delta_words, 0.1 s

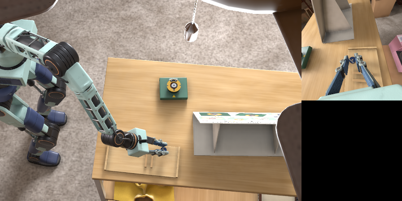R 73 1928 635, 67 74 9, 15 -1 -99, 24. Camera 2807, 1 92 40, 100 -1 0

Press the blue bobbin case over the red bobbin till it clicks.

R right 1 up 18 away 6 tipaway 0 close 8
